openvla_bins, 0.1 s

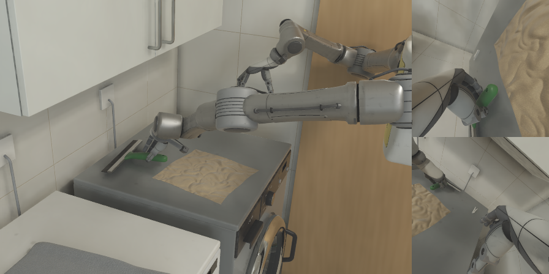R 181 -157 1707, -4 90 43, -91 -21 35, 104, tips 9 -10 133, 25 112 135, 7 113 135, -11 113 131. L -189 64 1604, -52 69 50, -18 48 -86, 24, tips 16 -32 133, 24 -71 134, 6 -73 136, -11 -64 130. Camera 787, 4 -90 -43

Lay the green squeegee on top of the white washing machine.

129 128 128 128 128 128 255 128 128 128 128 128 128 128 128 128 128 128 128 132 121 121 128 128 128 22 127 131 130 128 126 129 128 127 128 128 126 129
